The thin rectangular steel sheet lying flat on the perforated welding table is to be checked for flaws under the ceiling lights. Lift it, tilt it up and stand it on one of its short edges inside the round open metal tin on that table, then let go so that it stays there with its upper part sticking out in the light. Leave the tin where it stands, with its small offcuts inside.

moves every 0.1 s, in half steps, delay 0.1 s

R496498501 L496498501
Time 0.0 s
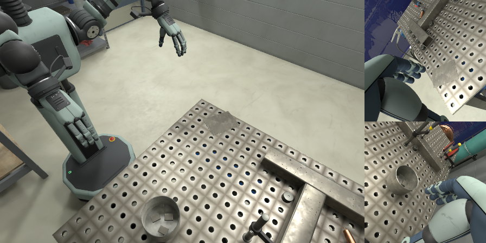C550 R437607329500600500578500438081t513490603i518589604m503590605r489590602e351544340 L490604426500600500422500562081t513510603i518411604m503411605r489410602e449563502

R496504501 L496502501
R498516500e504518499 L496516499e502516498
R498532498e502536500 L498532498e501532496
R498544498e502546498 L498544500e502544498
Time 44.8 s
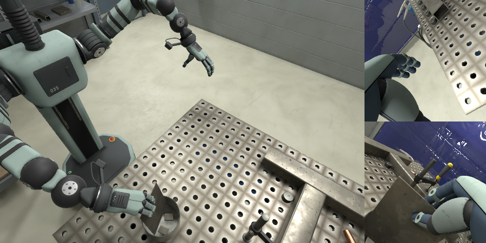C550 R482642293546588510588456481000t512536604i519544605m502542605r489542602e376613325 L518632430500600500412500547081t513522597i518400597m504400599r489399595e453584494

R496514501
R494510501
R494504501
R494500501
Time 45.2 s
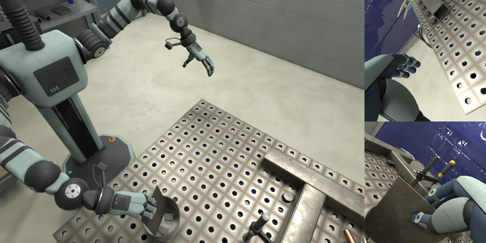C550 R482646293546588510588457481000t512536604i519544605m502542605r489542602e376615325 L518632430500600500412500547081t513522597i518400597m504400599r489399595e453584494

hold
hold
hold
Rt499527485m502488492r500497498
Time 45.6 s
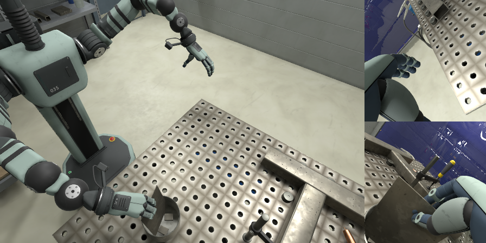C550 R482646293546588510588456481000t512536604i519544605m502542605r489542602e376616325 L518632430500600500412500547081t513522597i518400597m504400599r489399595e453584494

hold
R492498503
R493498505m500490494
hold
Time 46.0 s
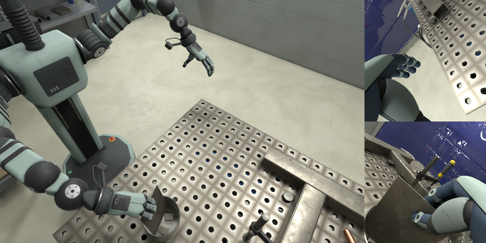C550 R482646293546588510588456481000t513535604i519544605m505542605r489541602e376616324 L518632430500600500412500547081t513522597i518400597m504400599r489399595e453584494

Rm499491495r501498499
hold
hold
R492498501504500499500t498527486m502488493
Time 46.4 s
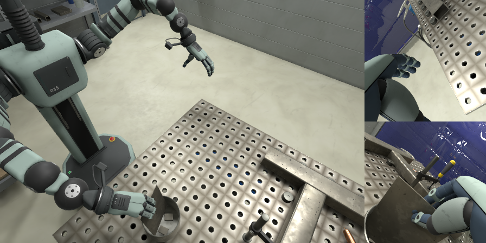C550 R482646293546588510588456481000t512536604i519544605m501542605r489542602e375616324 L518632430500600500412500547081t513522597i518400597m504400599r489399595e453584494

R490500500506502499500i497482491m503487492
R490504500
R492508501502502498500m500490494
R494510503
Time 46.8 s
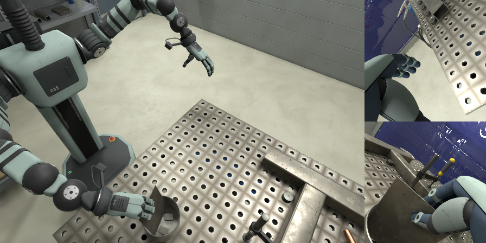C550 R481647293546588512588457479000t512535604i519544605m504542605r489542602e374616323 L518632430500600500412500547081t513522597i518400597m504400599r489399595e453584494

R494510503
R494508503t499528484i498484491m497494496
R494506501
R492508501500500498500e502518500
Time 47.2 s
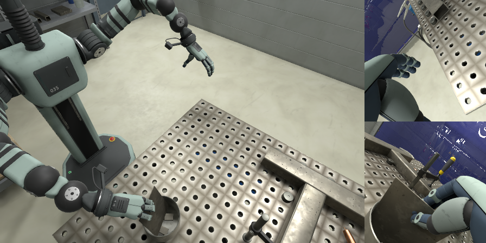C550 R481649294547588512587456479000t512535604i518544605m506543605r489542602e373618322 L518632430500600500412500547081t513522597i518400597m504400599r489399595e453584494

R492508501497500496500t499527485i499482490m499490494e495520497
R492506501
R492506503499500496500
Ri499482491m501489494
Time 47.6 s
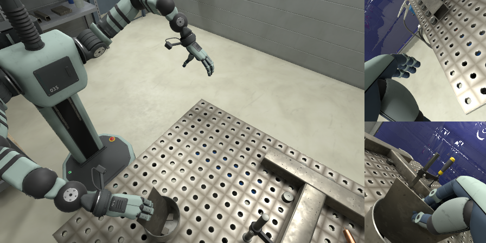C550 R480650294549587510586454479000t512536604i518544605m503543605r489542602e371621321 L518632430500600500412500547081t513522597i518400597m504400599r489399595e453584494

hold
hold
Rt500527485m502488493
R496498501
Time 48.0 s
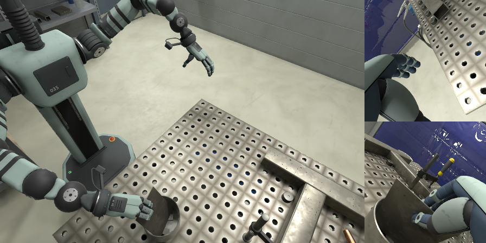C550 R480651294550586511586453479000t512535604i517544605m502542604r489542602e370622320 L518632430500600500412500547081t513522597i518400597m504400599r489399595e453584494

R496496501
R496494501m500490495
R496490501
R496486501
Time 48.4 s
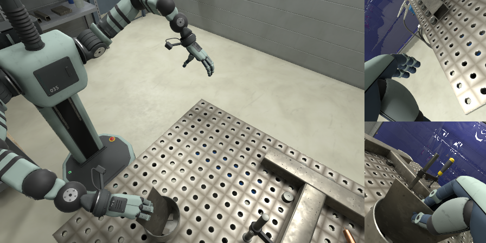C550 R480650294550586511586453479000t512535604i517544605m505543605r489542602e370622320 L518632430500600500412500547081t513522597i518400597m504400599r489399595e453584494

R496486503
R496488503
hold
hold
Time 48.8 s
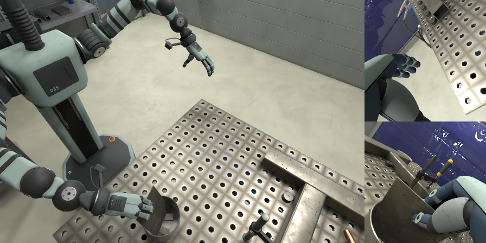C550 R480648294549586511586453479000t512535604i517544605m505543605r489542602e370620320 L518632430500600500412500547081t513522597i518400597m504400599r489399595e453584494

hold
R496496503500500502500
R498496502501498504500
R500496500501496506500t501527485
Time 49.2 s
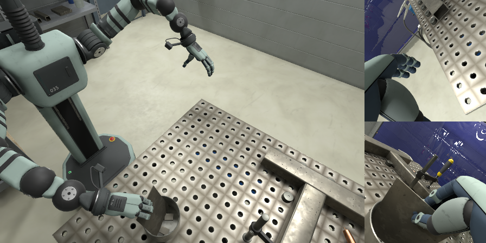C550 R480648294548587511587454479000t512535604i517544605m505543605r489542602e370620320 L518632430500600500412500547081t513522597i518400597m504400599r489399595e453584494

R502496498501496508500
R502496500503496508500
R498496502503496508500
R498498500503498508500e554492550
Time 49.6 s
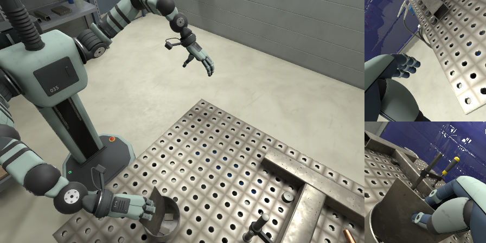C550 R481648293543589514590460481000t512535604i517544605m505543605r489542602e378616326 L518632430500600500412500547081t513522597i518400597m504400599r489399595e453584494

R496494501501496508500
R496488501501496506500
R494490501501498504500
R492498501
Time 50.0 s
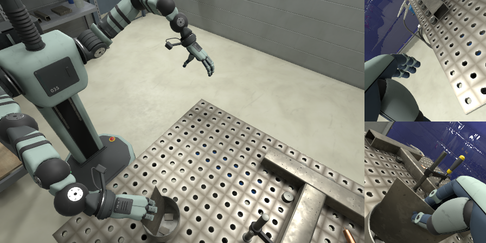C550 R482647293538591516592465483000t512535604i517544605m505543605r489542602e387615335 L518632430500600500412500547081t513522597i518400597m504400599r489399595e453584494

hold
R492500503500500500500
hold
hold
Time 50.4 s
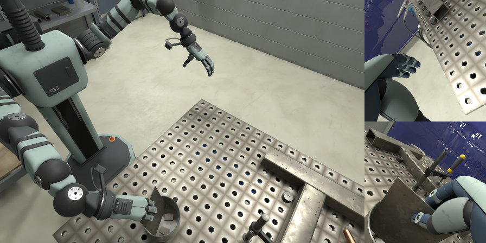C550 R481647293537591517592466483000t512535604i517544605m505543605r489542602e387616335 L518632430500600500412500547081t513522597i518400597m504400599r489399595e453584494

hold
hold
hold
R490500504
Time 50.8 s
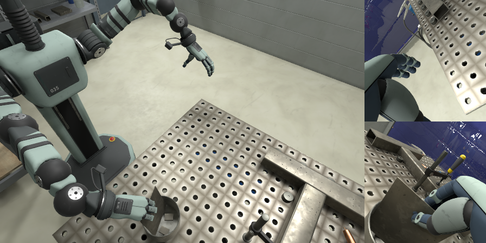C550 R481647293537591517592466484000t512535604i517544605m505543605r489542602e387616335 L518632430500600500412500547081t513522597i518400597m504400599r489399595e453584494

hold
Rt502527486m500490494
hold
hold
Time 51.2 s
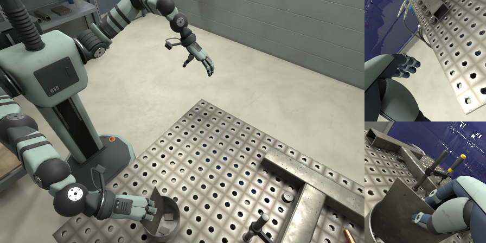C550 R481648293537591517592466483000t512535604i517544605m504543605r489542602e387615335 L518632430500600500412500547081t513522597i518400597m504400599r489399595e453584494

R495498505
Re495500493
R495502505
R492506501e493502491
